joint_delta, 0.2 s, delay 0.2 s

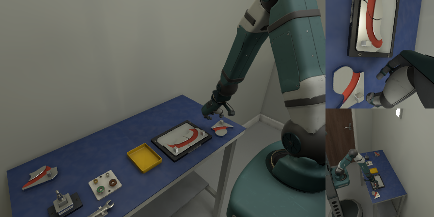R joints 28 27 132 -10 -72, 442 -231 85, -5 -62 -78, 81 43 -39, 22, tips 15 21 124, 16 72 125, 7 44 74. Torso joints 710. Camera 34 472 643, 63 -56 -54, -68 -73 -4

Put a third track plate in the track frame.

R575558518288698499t500500500m500500500
